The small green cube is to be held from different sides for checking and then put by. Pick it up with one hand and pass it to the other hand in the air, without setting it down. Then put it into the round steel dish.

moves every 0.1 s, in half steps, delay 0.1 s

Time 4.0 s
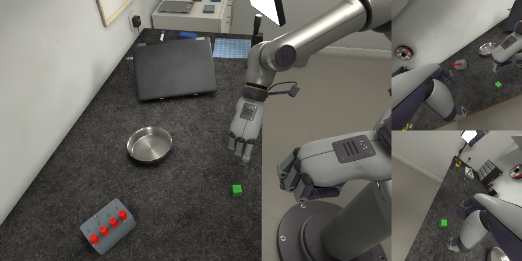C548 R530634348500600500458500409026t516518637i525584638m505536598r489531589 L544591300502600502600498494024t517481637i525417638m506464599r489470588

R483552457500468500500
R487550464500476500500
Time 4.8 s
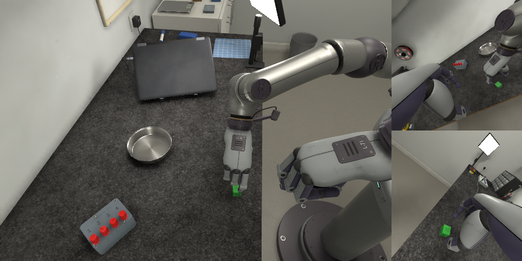C548 R525648337500600499479499402026t516518637i525584638m505536598r489531589 L544591300503600502600498494024t517481637i525417638m506464599r489470588

hold
R499512498
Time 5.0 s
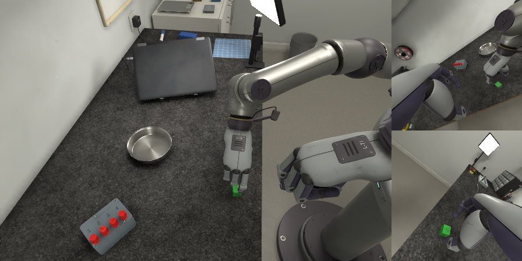C548 R525648337500600499478499402026t516518637i525584638m505536598r489531589 L544591300503600502600498494024t517481637i525417638m505464599r489470588

R496534493
R496548491
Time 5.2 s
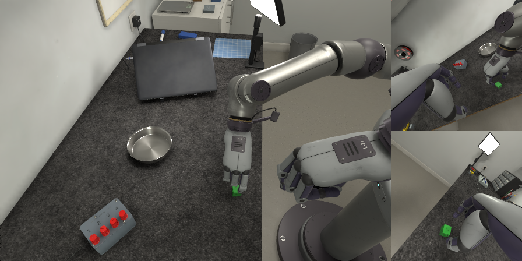C548 R525651337500600499478499402026t516518637i525584638m506536598r489531589 L544591300503600502600498494024t517481637i525417638m505464599r489470588

R496550491
R497542495
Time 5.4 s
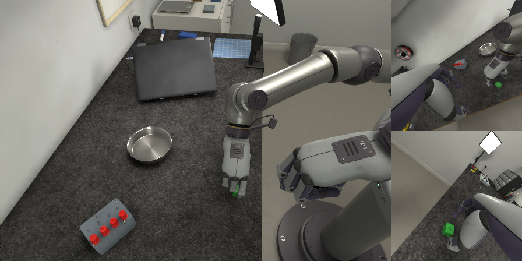C548 R525656336500600499478499402026t516518637i525584638m506536598r489531589 L544591300503600502600498494024t517481637i525417638m505464599r489470588

R499534498
R500520500
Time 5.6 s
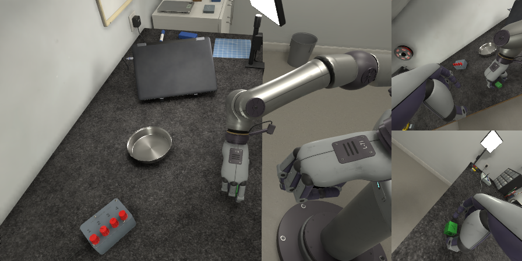C548 R525660335500600499478499402026t516518637i525584638m506536598r489531589 L544591300503600502600498494024t517481637i525417638m506464599r489470588

R500510500
hold
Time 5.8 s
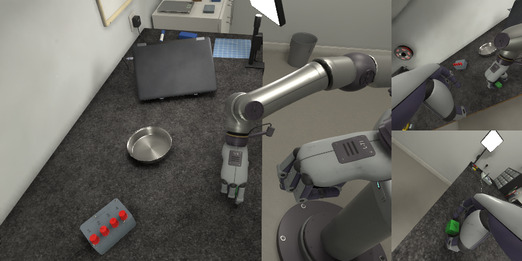C548 R525661335500600499478499402026t516518637i525584638m505536598r489531589 L544591300503600502600498494024t517481637i525417638m505464599r489470588

hold
Rt500501500i500499500
Rt500507500i499494500
Rt500512500i499488500
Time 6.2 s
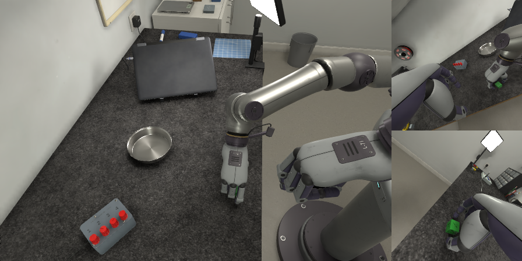C548 R525661335500600499478499402023t516519637i525583638m505536598r489531589 L544591300503600502600498494024t517481637i525417638m505464599r489470588

Rt500512500i499488500
Rt500511500i499488500
